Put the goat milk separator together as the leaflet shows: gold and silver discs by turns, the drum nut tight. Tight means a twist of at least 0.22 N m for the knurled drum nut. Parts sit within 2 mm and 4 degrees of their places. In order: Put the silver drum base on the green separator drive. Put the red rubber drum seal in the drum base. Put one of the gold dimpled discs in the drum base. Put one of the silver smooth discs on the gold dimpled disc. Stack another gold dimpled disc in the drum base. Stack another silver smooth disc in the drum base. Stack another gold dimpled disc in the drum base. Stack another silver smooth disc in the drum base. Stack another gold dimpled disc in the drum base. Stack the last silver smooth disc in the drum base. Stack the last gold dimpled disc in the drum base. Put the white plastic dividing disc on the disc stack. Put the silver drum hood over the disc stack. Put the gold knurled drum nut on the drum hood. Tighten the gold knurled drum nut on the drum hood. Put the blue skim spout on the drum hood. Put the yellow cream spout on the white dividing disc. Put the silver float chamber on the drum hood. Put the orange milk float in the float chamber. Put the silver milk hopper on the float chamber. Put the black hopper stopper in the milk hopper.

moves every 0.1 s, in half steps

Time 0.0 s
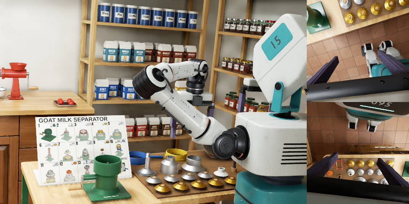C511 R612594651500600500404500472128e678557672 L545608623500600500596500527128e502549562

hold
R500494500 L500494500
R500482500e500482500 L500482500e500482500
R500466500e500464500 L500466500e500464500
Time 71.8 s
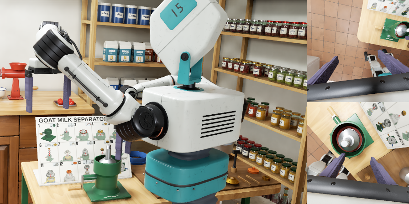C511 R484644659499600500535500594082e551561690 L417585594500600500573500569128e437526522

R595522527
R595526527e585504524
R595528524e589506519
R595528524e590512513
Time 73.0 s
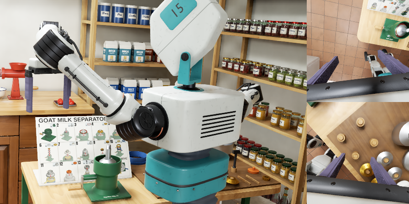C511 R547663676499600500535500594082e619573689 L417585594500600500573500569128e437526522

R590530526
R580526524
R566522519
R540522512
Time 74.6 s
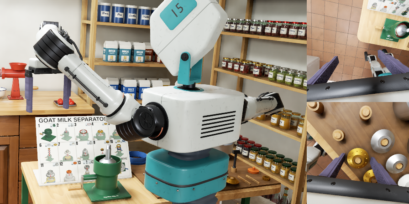C511 R567679682500600500535500594082e634579677 L417585594500600500573500569128e437526522

R500500500500500500481
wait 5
R500500500500500500494
hold
hold
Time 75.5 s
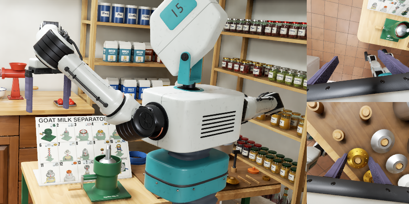C511 R567679681500600500535500594067e634579678 L417585594500600500573500569128e437526522

R500486500
R500470500
R493452498
R479440493
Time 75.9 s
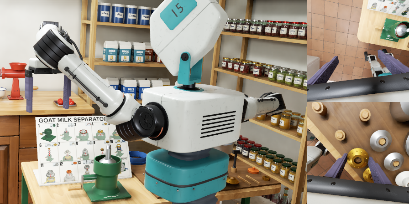C511 R567673681500600500535500594067e637579675 L417585594500600500573500569128e437526522

R454444488
R431454483
R413458480
R407456476
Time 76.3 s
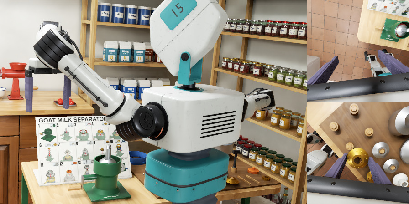C511 R553662678501600500535499594067e625576685 L417585594500600500573500569128e437526522

R406458472
R406462472
R403464475
R402462476
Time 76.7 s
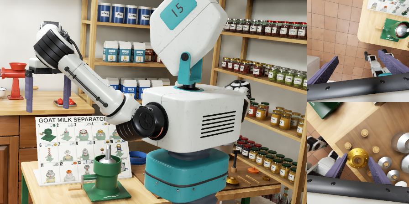C511 R532653672501600500535499594067e601570695 L417585594500600500573500569128e437526522

R405462476
R406462478
R407460476
R407460476e406472490
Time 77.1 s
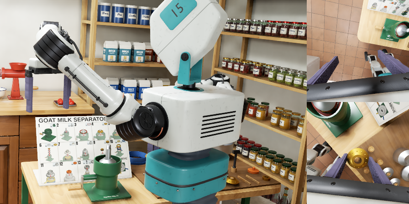C511 R511645666501600500535500594067e578566697 L417585594500600500573500569128e437526522

R407458476
R407456476
R408458474
R408462474
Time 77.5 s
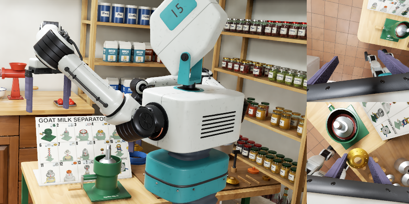C511 R491635661501600500535500594067e558560692 L417585594500600500573500569128e437526522

R408466474
R409472475
R421482478
R439496484
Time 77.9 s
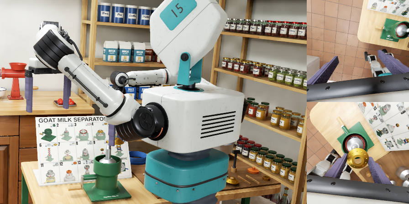C511 R471629655501600500535500594067e540559683 L417585594500600500573500569128e437526522

R465510492
R485518497
R494514499
R498506501
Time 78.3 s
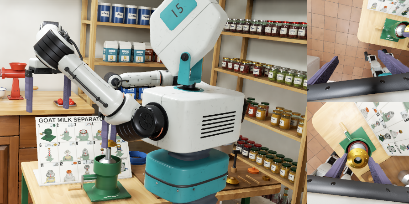C511 R466632654500600500535500594067e536560681 L417585594500600500573500569128e437526522

hold
hold
R502512499
R502526499
